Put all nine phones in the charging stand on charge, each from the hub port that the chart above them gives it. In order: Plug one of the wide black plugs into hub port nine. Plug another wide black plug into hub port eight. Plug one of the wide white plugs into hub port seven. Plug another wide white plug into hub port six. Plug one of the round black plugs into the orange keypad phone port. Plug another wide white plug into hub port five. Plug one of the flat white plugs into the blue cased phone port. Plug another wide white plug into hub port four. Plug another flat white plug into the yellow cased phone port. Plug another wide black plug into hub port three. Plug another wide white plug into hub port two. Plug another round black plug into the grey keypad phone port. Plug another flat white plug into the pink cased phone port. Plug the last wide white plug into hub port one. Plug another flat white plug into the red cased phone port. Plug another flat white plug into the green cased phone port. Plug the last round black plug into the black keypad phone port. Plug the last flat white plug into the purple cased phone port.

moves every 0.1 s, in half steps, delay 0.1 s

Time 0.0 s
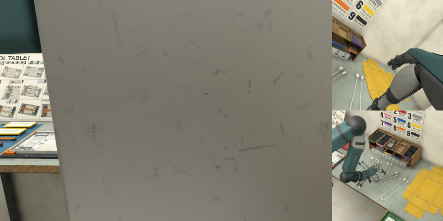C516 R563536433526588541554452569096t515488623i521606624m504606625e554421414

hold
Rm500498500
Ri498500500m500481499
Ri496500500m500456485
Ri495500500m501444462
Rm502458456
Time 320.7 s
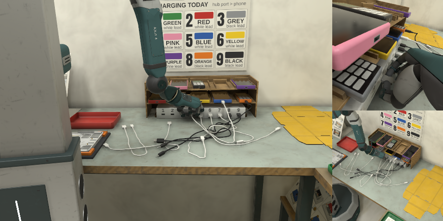C516 R523584518508586551600494495003t516534606i519561608m506545563e476456481

R501502501499500501500
hold
hold
R500500500500500500500
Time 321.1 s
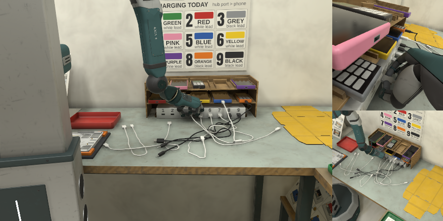C516 R523584518508586551600494495003t516534606i519561608m506545563e476456481

hold
hold
hold
R500500500
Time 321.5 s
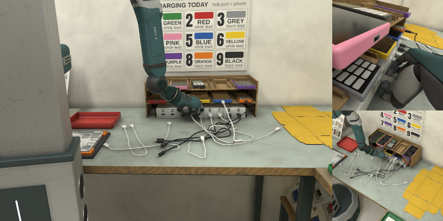C516 R523584518508586551600494495003t517534606i519561608m506545563e476456481

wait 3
Rt504517490i502484490
Rt502508496i501493496
Rt500499500i500501500
Rt499497501i498503500
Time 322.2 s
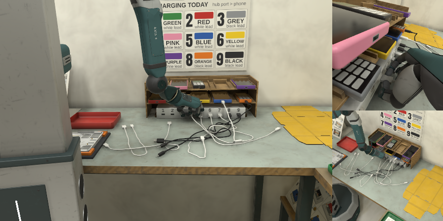C516 R524584517508586551600494495003t518534607i520560608m506545563e476456481

Rt499495500i499505500
hold
Rt500498499
R499500501
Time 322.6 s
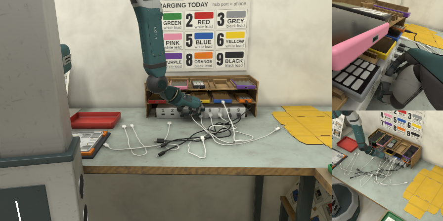C516 R524584517508586551600494495010t517530607i519564608m506545563e476456481

hold
R500494500
R500484497
R498476493500502503500m500499504
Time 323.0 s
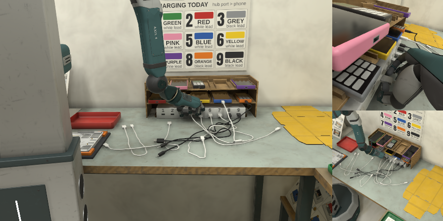C516 R524584517508586551600494495011t517530606i519565608m506545563e476455481

R500472489500506506500i499500500m500498507
R500474467500508506500m500499509
R497478442500512506500t501499500
R496482419500516506500m500501505
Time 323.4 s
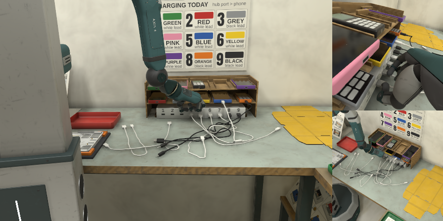C516 R523578514507586550600497491010t517530606i518565608m506543569e475449478

R497486401499520504500
R497492393499522504500
R495496391499522501500
R495502391497522500500
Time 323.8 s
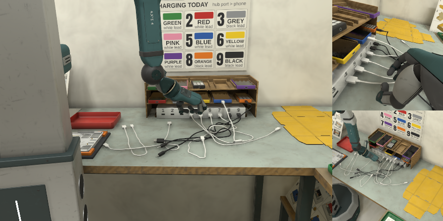C516 R522575494511586549597500477011t518529606i518565608m506544574e477444468

R497504390497522500500
R497508393499522501500
R495514400499522501500
R499514417497518500500
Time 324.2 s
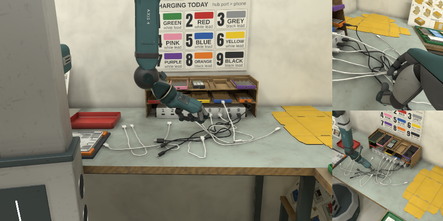C516 R521576471519587546592500461011t518529606i518565608m506544574e480443455

R498512438497514500500
R499508463
R501502484
hold
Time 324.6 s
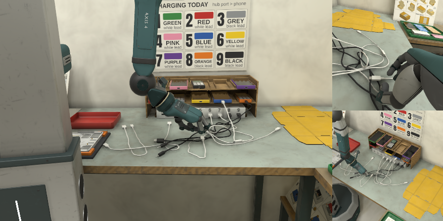C516 R521578458523587543588500452011t518529606i518565608m506544574e483446447

hold
R513510510504502498500
R528520520506502497500
R533528526506500497500
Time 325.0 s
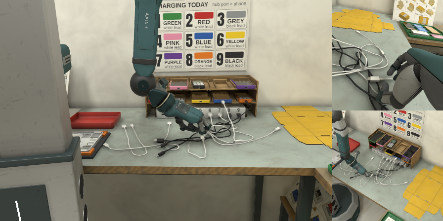C516 R522579458524587543587500451011t518529606i518565608m506544574e483447447

R530532523506500497500
R517532514
R506528505
R501516501
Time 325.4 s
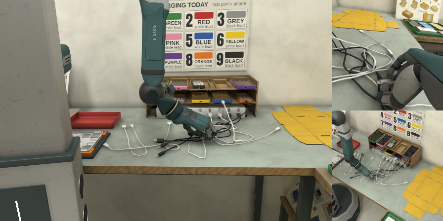C516 R528585463525585546587500451011t518529606i518565608m506544574e486454449

hold
hold
R500502500t500505500i500495500
hold
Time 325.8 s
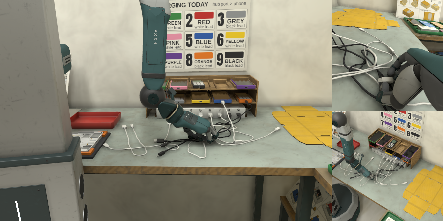C516 R528587463525585546587500451011t518529606i518565608m506544574e486456450

Ri500495500
R501502499i501495500
Ri501495500
Rt500503500i501495500
